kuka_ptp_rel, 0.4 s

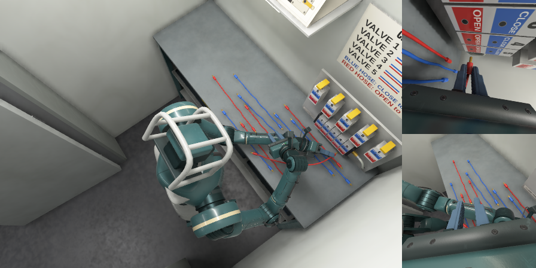R joints 39 7 -24 114 70 -98 -25, 405 35 249, 1 81 -59, 100 -1 0, 22. L joints 32 -13 -23 60 43 -21 39, 649 -111 81, 75 -63 -20, 5 -25 97, 11. Torso joints 443. Base. Camera 104 -274 1393, 1 36 -93, 93 -34 -12

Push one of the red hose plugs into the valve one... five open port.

R: PTP_REL {A1 0.11, A2 -0.02, A3 0.05, A4 -0.04, A5 0.07, A6 -0.06, A7 0.07}
L: PTP_REL {A1 1.93, A2 -0.17, A3 -0.47, A4 -3.08, A5 2.57, A6 1.22, A7 -1.67}
L: GRIP(0.3)
SET_torso({t1 -0.8})
